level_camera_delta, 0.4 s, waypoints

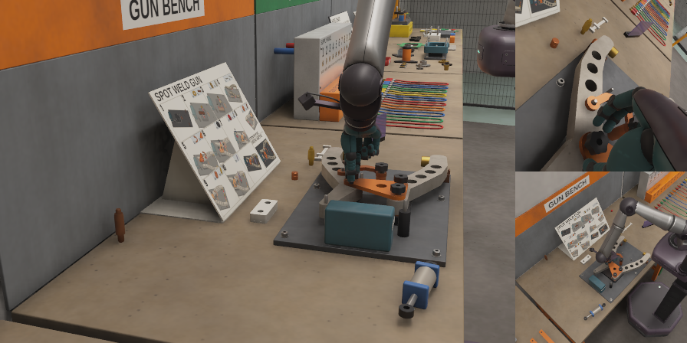R 192 401 1170, 0 100 0, 20 0 98, 40, tips 14 19 124, 24 74 125, 6 74 125, -10 41 66, -22 40 59. Base. Camera 487, 0 32 95, 100 1 0

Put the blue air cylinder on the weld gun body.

R500479500500500500501t500499500i500500500m500500500r500499500l501500501 B500500500
